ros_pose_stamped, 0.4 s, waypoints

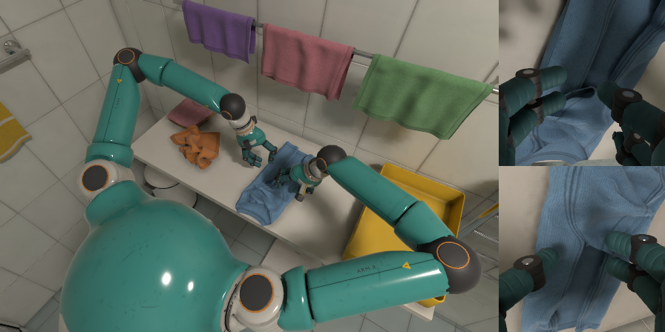R 434 -96 926, 3 43 -90, -32 86 40, 36, tips 0 -27 145, 12 26 147, -12 26 147. L 463 17 945, 18 -34 -92, 38 -84 38, 24, tips 0 21 145, 12 -20 147, -12 -20 147. Base. Camera -22 -296 1667, 48 37 -79, 59 -81 -2
right_pose: {position: {x: 0.4342, y: -0.0963, z: 0.9264}, orientation: {x: -0.153, y: 0.963, z: 0.215, w: 0.051}}
right_gripper: {position: 0.0358}
right_thumb: {thumb_x: 0.0000, thumb_y: -0.0267, thumb_z: 0.1449}
right_index: {index_x: 0.0115, index_y: 0.0262, index_z: 0.1471}
right_middle: {middle_x: -0.0115, middle_y: 0.0263, middle_z: 0.1468}
left_pose: {position: {x: 0.4634, y: 0.0165, z: 0.9454}, orientation: {x: 0.958, y: 0.210, z: 0.050, w: 0.190}}
left_gripper: {position: 0.0237}
left_thumb: {thumb_x: 0.0000, thumb_y: 0.0208, thumb_z: 0.1452}
left_index: {index_x: 0.0115, index_y: -0.0198, index_z: 0.1466}
left_middle: {middle_x: -0.0115, middle_y: -0.0201, middle_z: 0.1468}
base: {forward: 0.0000, left: 0.0000, turn_left: 0.000}

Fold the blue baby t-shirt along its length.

right_pose: {position: {x: 0.4608, y: -0.0960, z: 0.9257}, orientation: {x: 0.060, y: 0.966, z: 0.251, w: 0.020}}
right_gripper: {position: 0.0326}
right_thumb: {thumb_x: 0.0000, thumb_y: -0.0254, thumb_z: 0.1461}
right_index: {index_x: 0.0115, index_y: 0.0249, index_z: 0.1463}
right_middle: {middle_x: -0.0115, middle_y: 0.0246, middle_z: 0.1462}
left_pose: {position: {x: 0.4915, y: 0.0135, z: 0.9440}, orientation: {x: 0.978, y: 0.002, z: 0.119, w: 0.170}}
left_gripper: {position: 0.0233}
left_thumb: {thumb_x: 0.0000, thumb_y: 0.0201, thumb_z: 0.1452}
left_index: {index_x: 0.0115, index_y: -0.0193, index_z: 0.1465}
left_middle: {middle_x: -0.0115, middle_y: -0.0194, middle_z: 0.1467}
